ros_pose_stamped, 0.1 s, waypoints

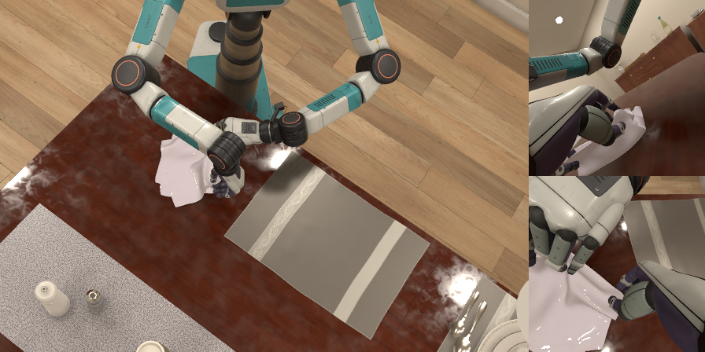R 562 -178 57, -10 -55 -83, 15 82 -56, 0, tips 18 47 120, 21 62 122, 4 53 123, -13 54 120, -28 56 107. L 433 -150 58, -10 -55 -83, 15 82 -55, 7, tips 17 -44 120, 21 -80 124, 4 -52 125, -13 -61 120, -28 -62 108. Camera 1191 -333 1557, -38 18 -91, 17 98 12
right_pose: {position: {x: 0.5621, y: -0.1777, z: 0.0572}, orientation: {x: -0.084, y: -0.953, z: 0.289, w: 0.027}}
right_gripper: {position: 0.0000}
right_thumb: {thumb_x: 0.0182, thumb_y: 0.0465, thumb_z: 0.1198}
right_index: {index_x: 0.0213, index_y: 0.0623, index_z: 0.1224}
right_middle: {middle_x: 0.0039, middle_y: 0.0534, middle_z: 0.1228}
right_ring: {ring_x: -0.0126, ring_y: 0.0540, ring_z: 0.1195}
right_little: {little_x: -0.0280, little_y: 0.0562, little_z: 0.1070}
left_pose: {position: {x: 0.4331, y: -0.1498, z: 0.0583}, orientation: {x: -0.085, y: -0.953, z: 0.288, w: 0.025}}
left_gripper: {position: 0.0069}
left_thumb: {thumb_x: 0.0168, thumb_y: -0.0442, thumb_z: 0.1205}
left_index: {index_x: 0.0211, index_y: -0.0804, index_z: 0.1237}
left_middle: {middle_x: 0.0037, middle_y: -0.0517, middle_z: 0.1250}
left_ring: {ring_x: -0.0127, ring_y: -0.0607, ring_z: 0.1197}
left_little: {little_x: -0.0279, little_y: -0.0620, little_z: 0.1078}

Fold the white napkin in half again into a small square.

right_pose: {position: {x: 0.5628, y: -0.1680, z: 0.0370}, orientation: {x: -0.084, y: -0.950, z: 0.298, w: 0.027}}
right_thumb: {thumb_x: 0.0164, thumb_y: 0.0515, thumb_z: 0.1173}
right_index: {index_x: 0.0211, index_y: 0.0594, index_z: 0.1219}
right_middle: {middle_x: 0.0041, middle_y: 0.0527, middle_z: 0.1222}
right_ring: {ring_x: -0.0126, ring_y: 0.0548, ring_z: 0.1195}
right_little: {little_x: -0.0279, little_y: 0.0562, little_z: 0.1070}
left_pose: {position: {x: 0.4352, y: -0.1402, z: 0.0379}, orientation: {x: -0.084, y: -0.950, z: 0.301, w: 0.029}}
left_gripper: {position: 0.0003}
left_thumb: {thumb_x: 0.0162, thumb_y: -0.0496, thumb_z: 0.1180}
left_index: {index_x: 0.0212, index_y: -0.0807, index_z: 0.1235}
left_middle: {middle_x: 0.0046, middle_y: -0.0448, middle_z: 0.1215}
left_ring: {ring_x: -0.0128, ring_y: -0.0615, ring_z: 0.1197}
left_little: {little_x: -0.0279, little_y: -0.0624, little_z: 0.1078}
